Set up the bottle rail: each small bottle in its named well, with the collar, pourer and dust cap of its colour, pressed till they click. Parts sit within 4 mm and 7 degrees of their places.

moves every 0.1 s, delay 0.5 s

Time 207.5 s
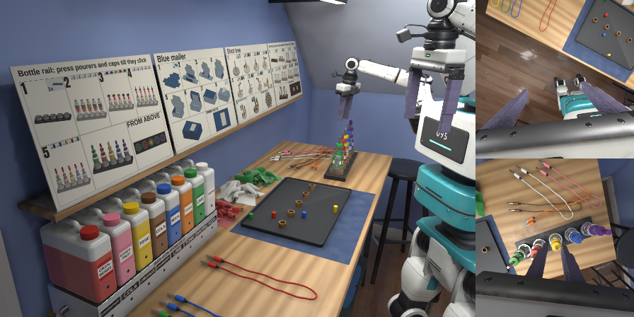C519 R623605678494600508575499566032e695556647 L613553466500600500488500599128e654521413

R474510455499487501500
R473511454499486500500
R473513453499486500500
R474513453499487500500
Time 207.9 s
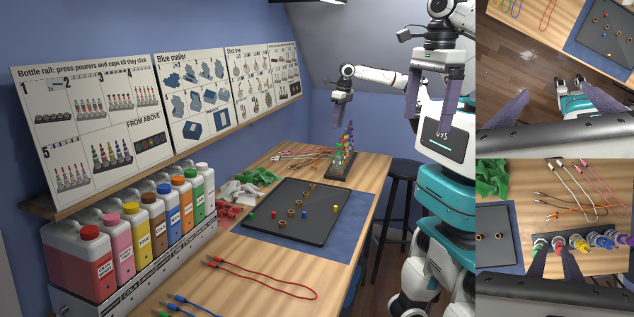C519 R613610660493600506561499579032e689558650 L613553466500600500488500599128e654521413

R474512454500487500500
R475511454500486500500
R476510453499486501500
R477511453499487501500
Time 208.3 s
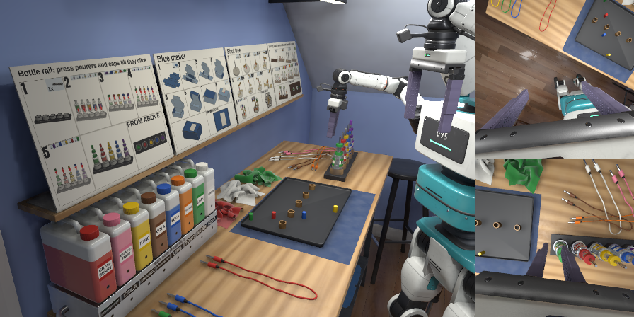C519 R599615637492600504541500591032e676563653 L613553466500600500488500599128e654521413

R477512453500487500500e449531484
R478512453500487500500e452522480
R479511453499487500500e459511480
R480510453499486500500e463501480
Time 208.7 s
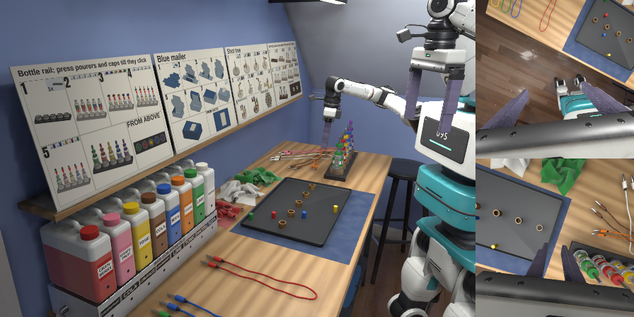C519 R590620619492600503524499597032e654576653 L613553466500600500488500599128e654521413

R480509453500486501500e464499477
R480511452500487501500e465499474
R481513452499487500500e467501472
R482515454499487501500e470507470
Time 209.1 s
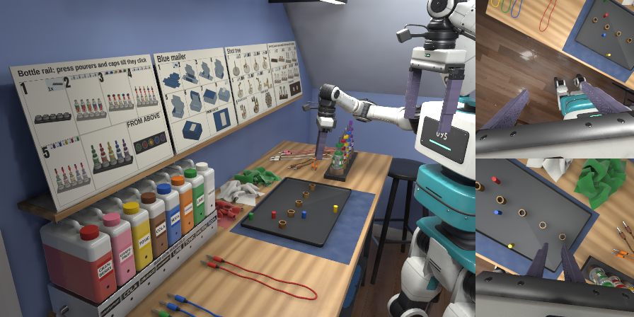C519 R579626595492600500501500600032e633587645 L613553466500600500488500599128e654521414

R483518455499487501500e474510470
R484524457499488501500e477511469
R485529460500489501500e481512471
R487533468500491501500
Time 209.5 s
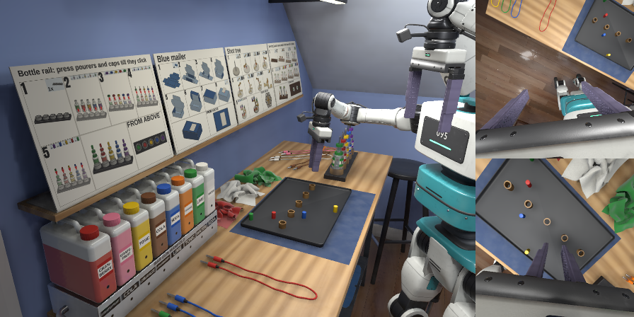C519 R570631574492600499480500598032e617586633 L613553466500600500488500599128e654521413

R490535478499494500500
R494529489499497500500
R498520496499498501500
R500510499
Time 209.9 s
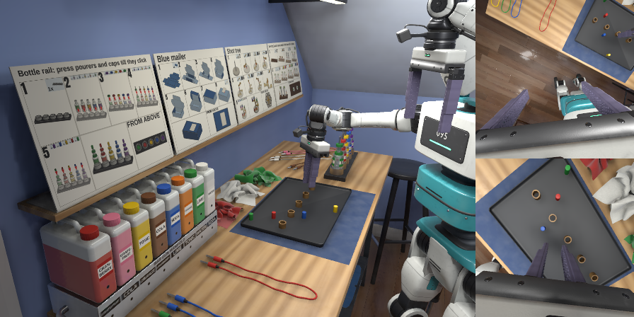C519 R564639557492600497464500593032e606591619 L613553466500600500488500599128e654521413

R500504500
hold
hold
hold
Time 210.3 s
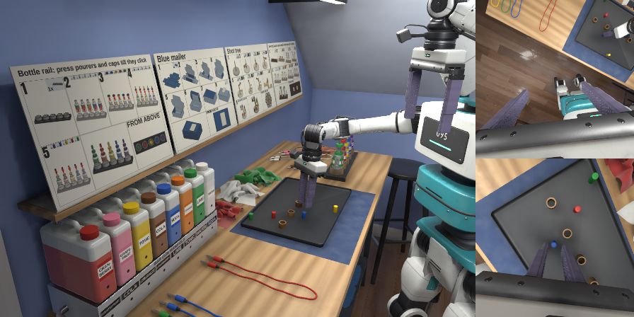C519 R560653548493600496456500590032e604597614 L613553466500600500488500599128e654521414

R500506500
R500512499
R500515499
R500514500
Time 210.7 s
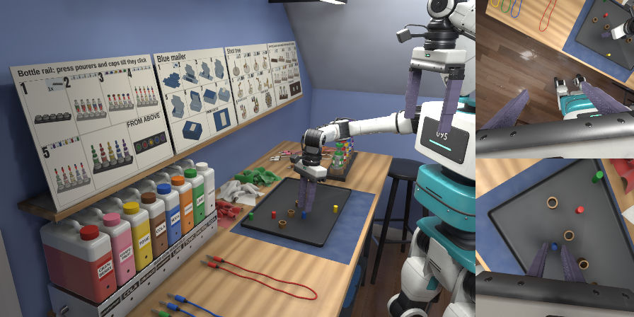C519 R560654548492600496456500590032e605597614 L613553466500600500488500599128e654521414

R500509500
R500503500
hold
R500500500500500500476
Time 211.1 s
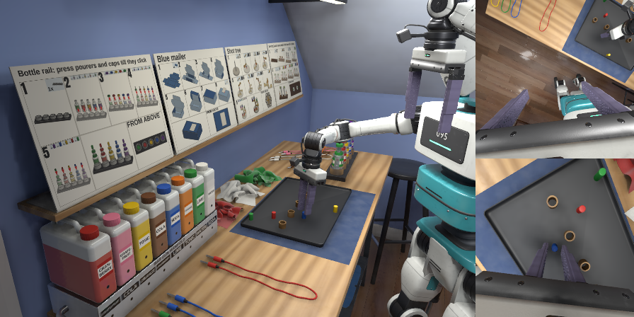C519 R560660548492600496456500590032e605599614 L613553466500600500488500599128e654521413

hold
hold
hold
hold
hold
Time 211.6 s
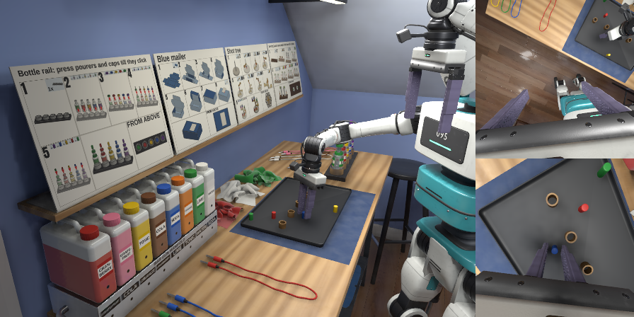C519 R560661548492600496456500590032e606600614 L613553466500600500488500599128e654521413

R500498500
R500493500
R500486500
R500476501
R500471501
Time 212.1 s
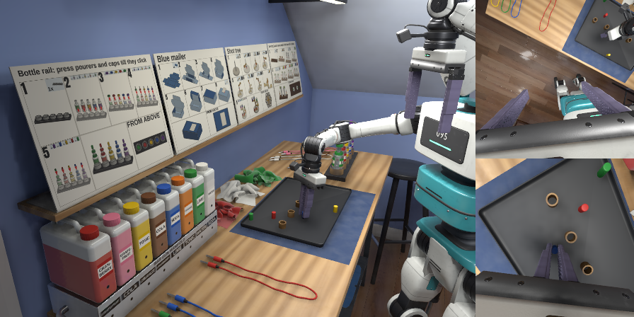C519 R560661548492600496456500590015e606600614 L613553466500600500488500599128e654521413

R500475500
R500484499
R500492499
R500497500
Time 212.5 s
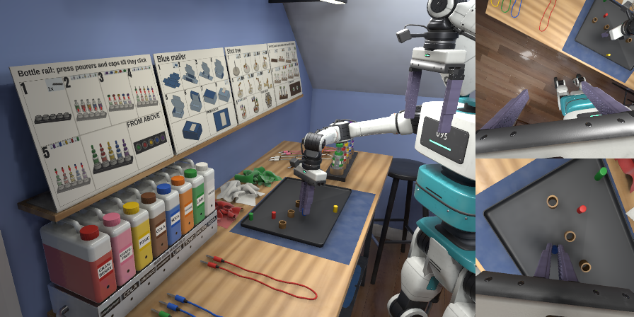C519 R560655548492600496456500590015e605598614 L613553466500600500488500599128e654521413

hold
hold
R500500500
hold
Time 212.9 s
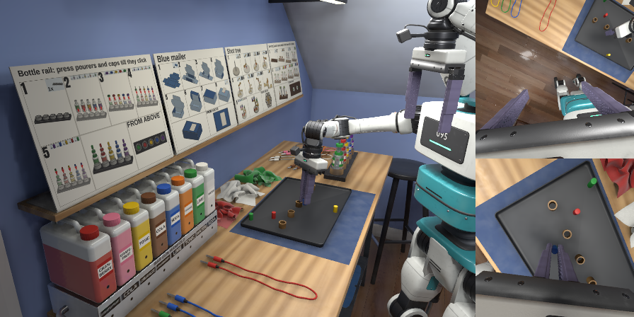C519 R560647548492600496456500590015e604595613 L613553466500600500488500599128e654521413

R500499501
R501493503500501500500
R503486508500503500500
R507481521500506500500e508490517
R513480534500509500500e515488527
R517482543500511499500e522489534
R519485548500512499500
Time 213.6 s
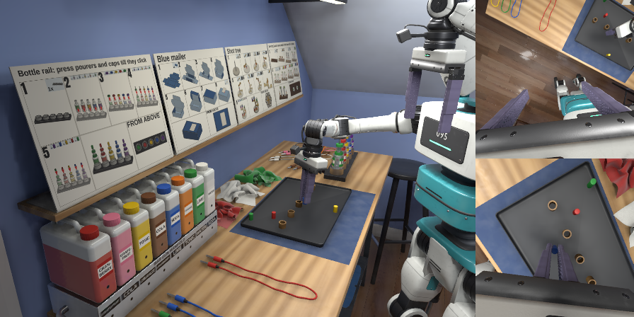C519 R560645549492600496457500590015e604594614 L613553466500600500488500599128e654521413

R520486549500513499500
R520487548501513499500
R521488548501513499500
R522488548500513499500
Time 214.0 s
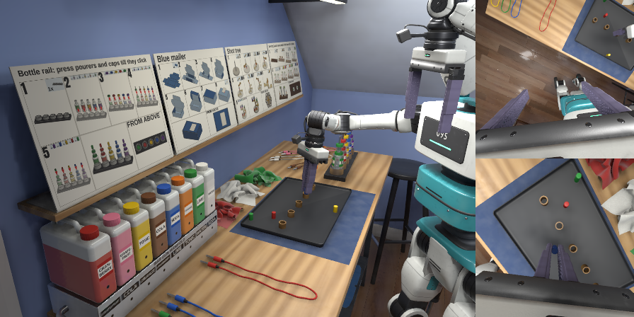C519 R565637562491600497468500595015e610590625 L613553466500600500488500599128e654521413

R522487548500513499500
R521486547501513499500
R521485548501513499500
R523484548500513500500
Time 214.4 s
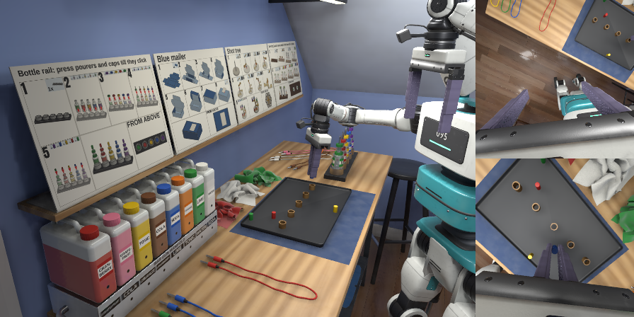C519 R573631581491600499485500599015e626585640 L613553466500600500488500599128e654521413

R524483547500513500500
R523484545500513499500
R522485545500513499500
R523486546501513500500
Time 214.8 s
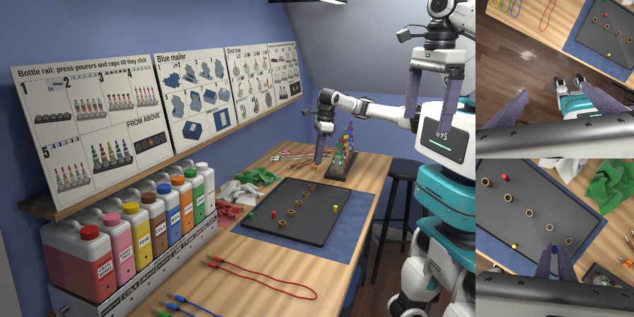C519 R583625602491600500506500600015e645579650 L613553466500600500488500599128e654521413

R525486546501513500500
R526487546501513500500e534495498
R526488545500513499500e530496497
R526488545500513499500e530486494
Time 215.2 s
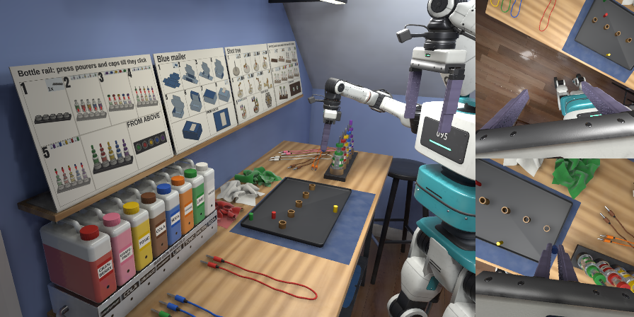C519 R593618623491600501526501597015e665573654 L613553466500600500488500599128e654521413

R528487545501513499500e531475490
R530485544501513500500e530471487
R529485544501513500500e524478488
R529486544501514500500e517486491
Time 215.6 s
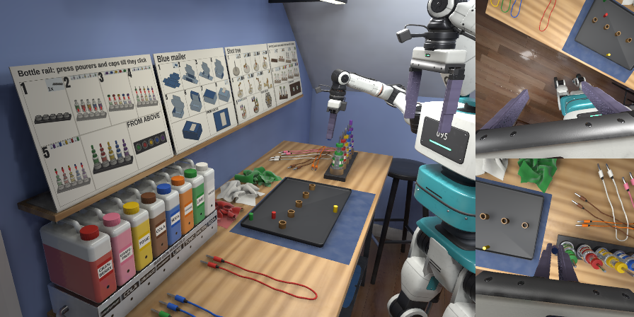C519 R605611646492600503547501588015e681569654 L613553466500600500488500599128e654521413

R528486544501514500500e513482490
R528487544501513500500e508484492
R529490545501513500500
R529496545501513500500
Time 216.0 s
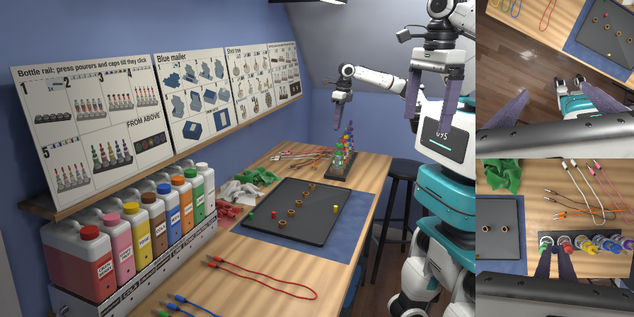C519 R617606664493600505562501579015e693558649 L613553466500600500488500599128e654521413

R525506541500512499500
R520515534501510499500
R512519520501506499500
R505517508501503500500
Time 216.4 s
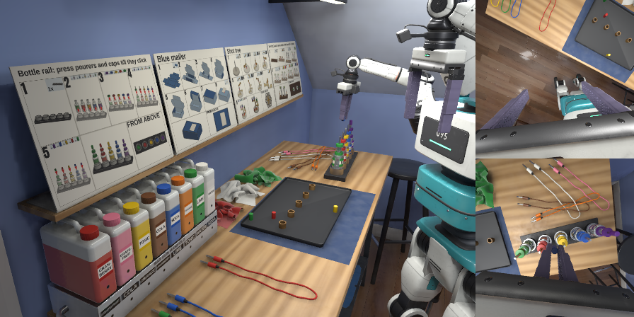C519 R631599686494600507578501562015e697553646 L613553466500600500488500599128e654521413

R501511503
R500505501
hold
hold
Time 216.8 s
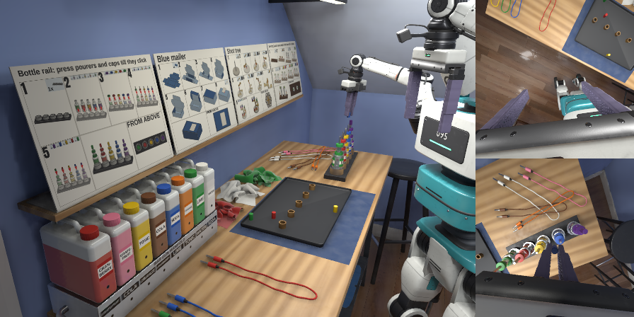C519 R640605701495600507587501550015e696555647 L613553466500600500488500599128e654521413

hold
R501506499
R502512499
R501513499
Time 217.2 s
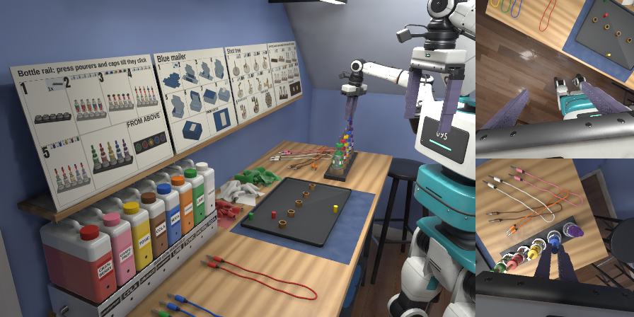C519 R640608701495600508587500549015e697556647 L613553466500600500488500599128e654521413

R500510499
R499506500
hold
hold
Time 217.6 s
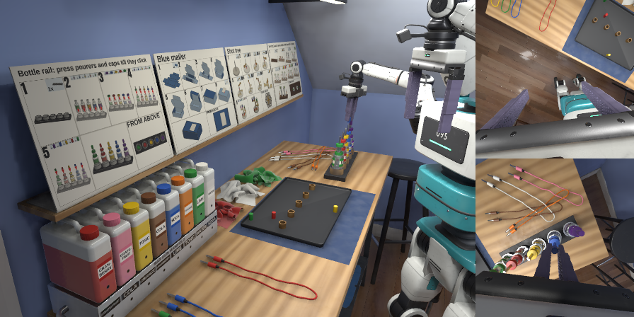C519 R640610701495600508587500549015e698556646 L613553466500600500488500599128e654521413

R501500500
hold
R500500500
R500501500
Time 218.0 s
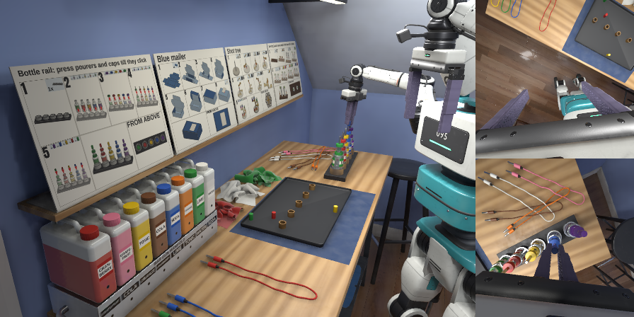C519 R640613701495600508587500549015e699557646 L613553466500600500488500599128e654521413

R500506500
R500511499
R500513499
R499512500
R500511499
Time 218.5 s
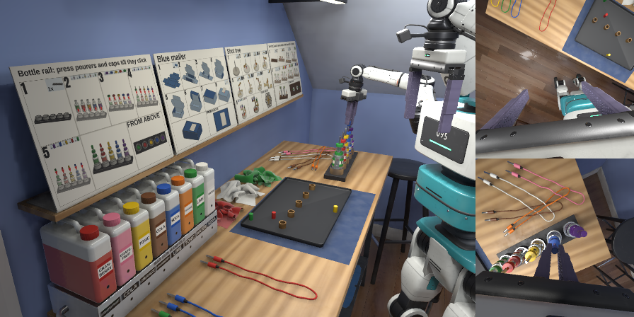C519 R641613701495600508587500549015e699557646 L613553466500600500488500599128e654521413

R500510500
R500506500
R500501500
R500496500
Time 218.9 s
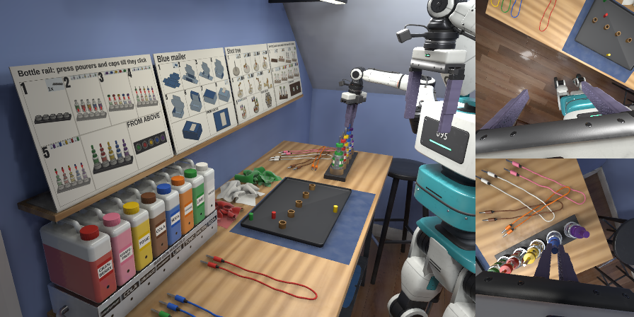C519 R641617701495599509587500549015e700558646 L613553466500600500488500599128e654521413

R500491500
R500492500
R500496500
hold
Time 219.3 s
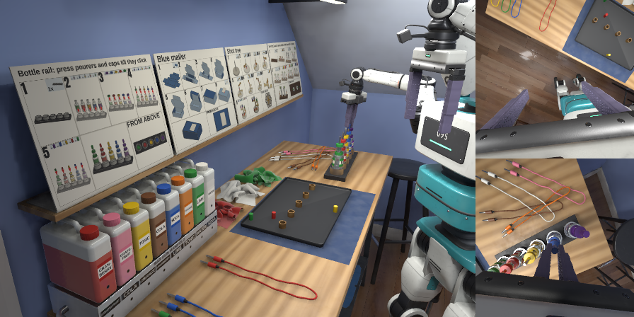C519 R641617701495600508587500549015e700558646 L613553466500600500488500599128e654521413

hold
hold
R500504500
R500509500500500500517
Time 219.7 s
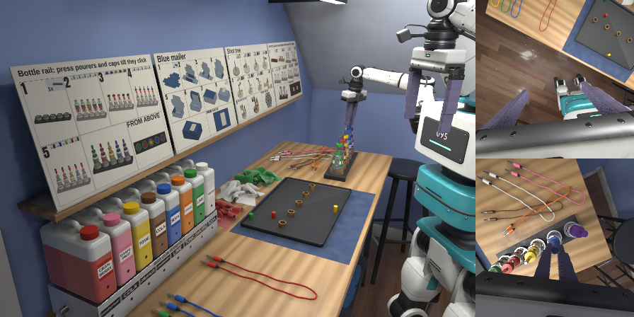C519 R641614701495600508587500549015e699558646 L613553466500600500488500599128e654521413

R500507500
hold
hold
hold
hold
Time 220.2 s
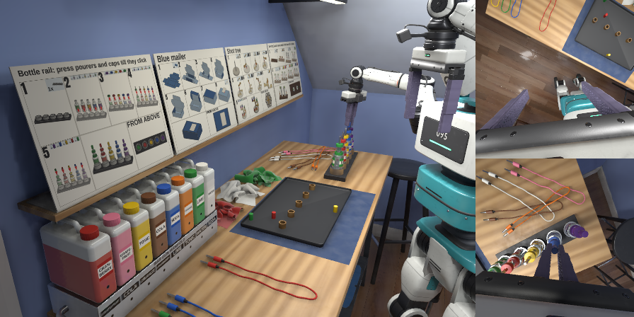C519 R641617701495600508587500549015e699558646 L613553466500600500488500599128e654521413

hold
hold
R500492500500500500493
R500482499
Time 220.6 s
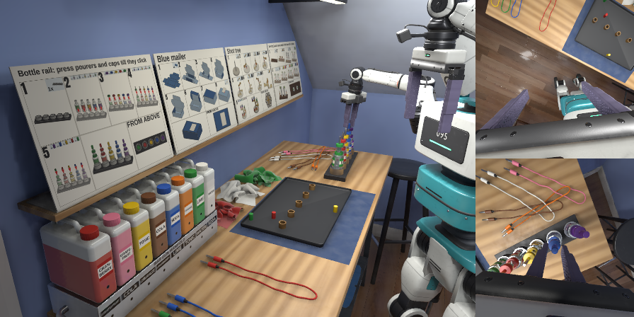C519 R641617701495600508587500549032e699558646 L613553466500600500488500599128e654521413

R496470493500499500500
R490463485500498499500
R482469474499497499500
R474481464499495500500
R470494458499494500500
R470503456499494499500
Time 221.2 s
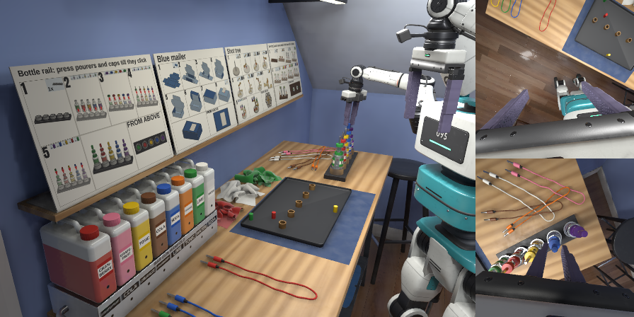C519 R640609700495600508587500550025e698556646 L613553466500600500488500599128e654521413

R470509456499494499500
R470512456498494500500
R469513457498494500500
R470514457498494500500
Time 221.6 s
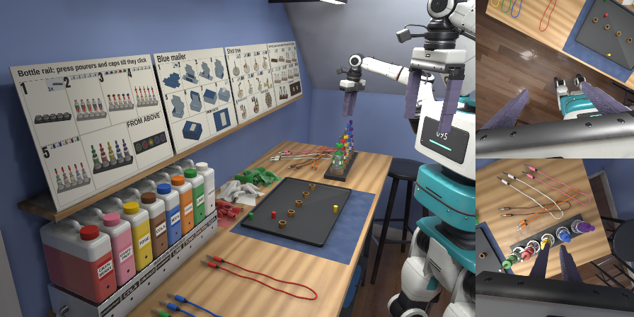C519 R631599688495600507584500554025e696553646 L613553466500600500488500599128e654521413

R470514457499494500500
R470513457499494500500
R472513455498494500500
R474514454498495500500
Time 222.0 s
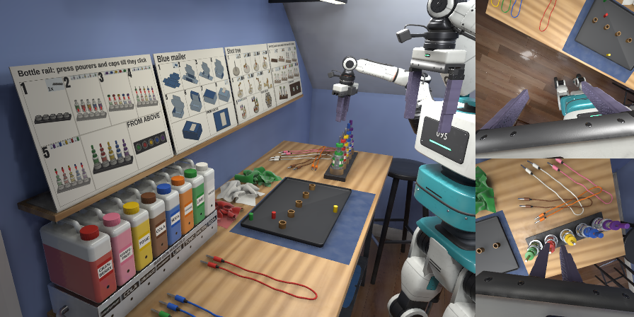C519 R618603668496600506579499562025e691554648 L613553466500600500488500599128e654521413

R475514454499495500500
R475514454499494500500
R476514453499494500500
R479514452499494499500
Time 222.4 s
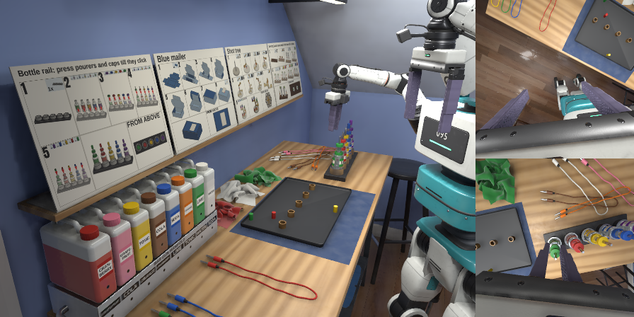C519 R604610646497600504572500570025e679558652 L613553466500600500488500599128e654521413

R481514451499494499500e447545488
R483514450499494500500e453531483
R487514449499494500500e461520483
R493514449499494499500e465513482
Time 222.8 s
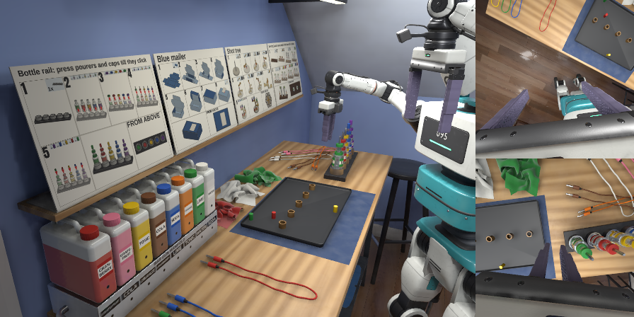C519 R594616628497600503566500575025e659572654 L613553466500600500488500599128e654521413

R500513448499494499500e470504484
R505513447499494500500e474498485
R507515448499495500500e474496483
R507520450498495499500e476495483
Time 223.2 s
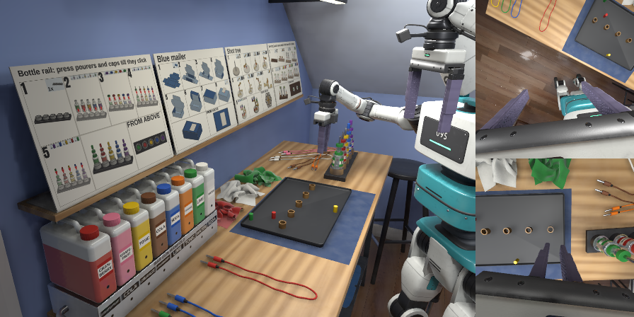C519 R586622606498600502559500580025e638588647 L613553466500600500488500599128e654521413

R508527455498496499500e479496483
R509534461499497499500e483505485
R507539472499497500500
R504541482498498500500
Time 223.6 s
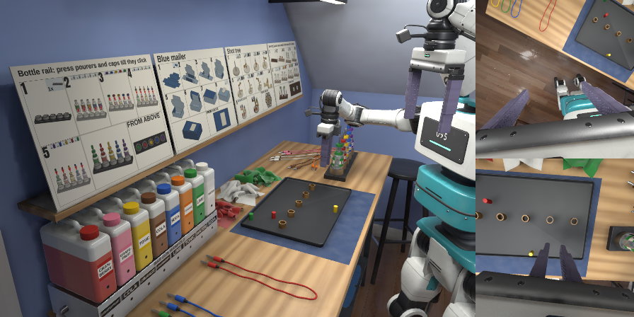C519 R587628582498600502552499585025e624588639 L613553466500600500488500599128e654521413

R502533492
R501521498
R500511500
R500504500
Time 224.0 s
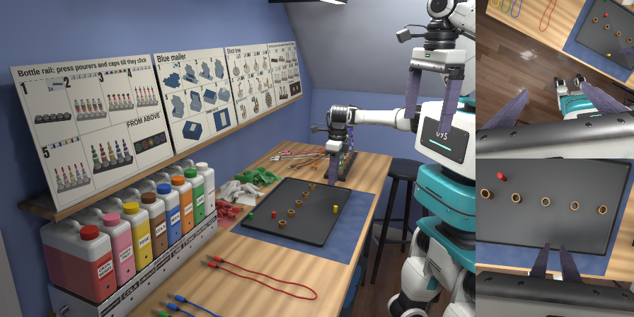C519 R590641564500600501547499588025e616590631 L613553466500600500488500599128e654521414

hold
hold
R501507500
R501514500
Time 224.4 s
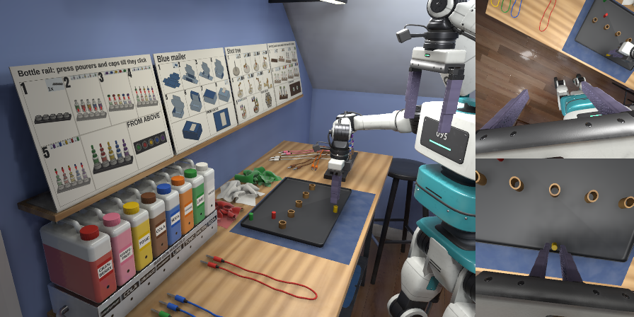C519 R591654560500600500546500589025e617595631 L613553466500600500488500599128e654521414

R501515500
R501514500
R501509500
hold
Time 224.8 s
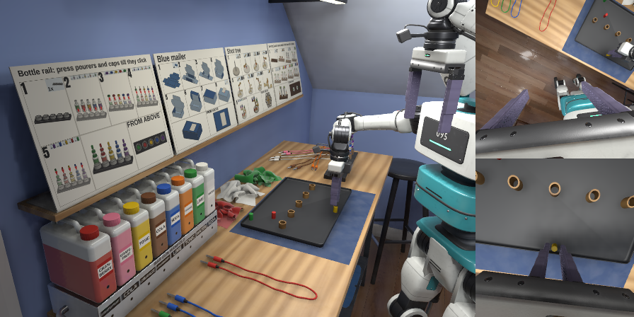C519 R591654560500600500546500589025e617595631 L613553466500600500488500599128e654521414

hold
R500500500500499500483
hold
hold
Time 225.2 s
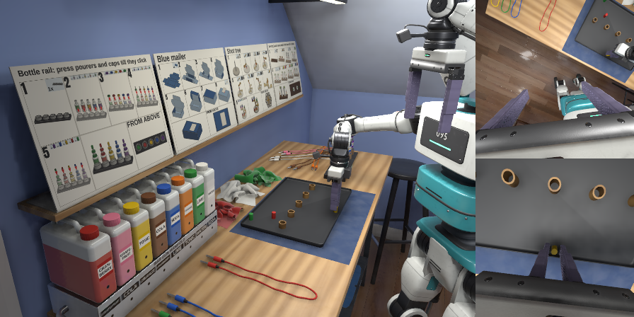C519 R592661560500600500546500589025e618598631 L613553466500600500488500599128e654521413

hold
hold
hold
R500498500
R500492499
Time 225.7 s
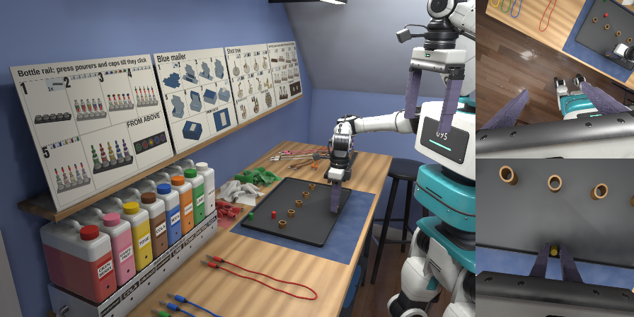C519 R592661560500600500545500589025e618598631 L613553466500600500488500599128e654521413

R499486499
R500483500
R500484500
R499490500
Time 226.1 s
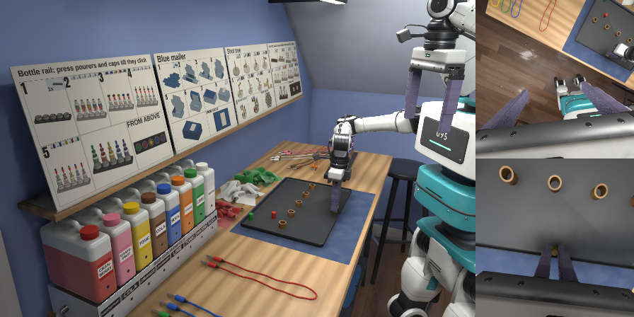C519 R592661560500600500545500589015e618598631 L613553466500600500488500599128e654521414

hold
R500500500
hold
hold
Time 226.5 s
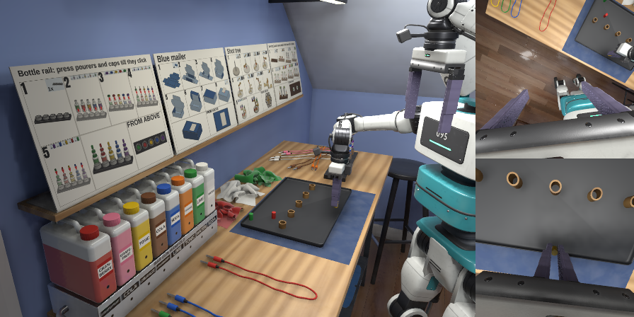C519 R592654560500600500545500589015e617595631 L613553466500600500488500599128e654521414

R499495505500501500500
R496489512
R493485525500502500500
R492482537500503500500
R492480543500503500500
R492479545501503500500
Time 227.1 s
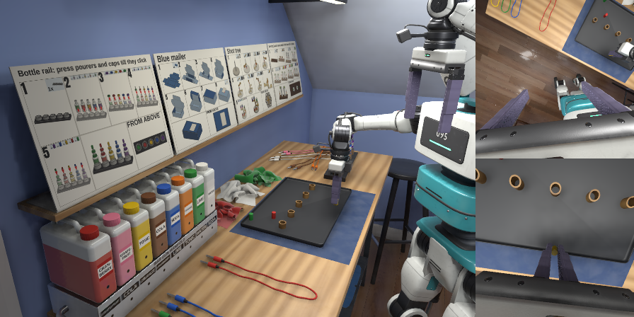C519 R591652561500600500546500589015e617595631 L613553466500600500488500599128e654521414

R495478547501504500500
R500478548501504500500
R504477547501504500500
R506477545500504499500
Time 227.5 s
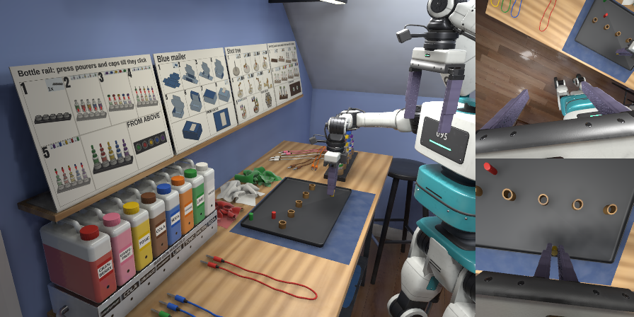C519 R588646573500600499548501587015e626589640 L613553466500600500488500599128e654521413

R509477544500504499500
R511478543501504500500
R514478543501504500500
R516478544501504500500
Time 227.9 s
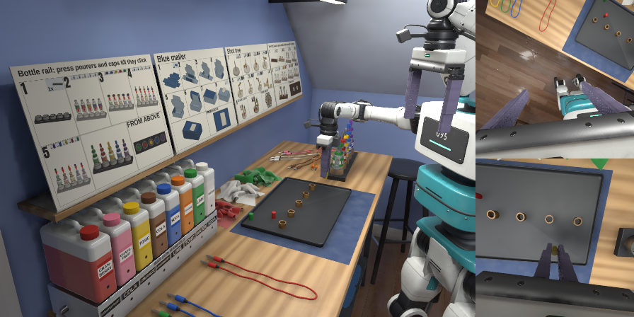C519 R587636594499600500553500585015e640582648 L613553466500600500488500599128e654521413

R519479543500504500500
R521479542500504499500
R522479541501504499500e528497502
R522479541501504500500e526498500
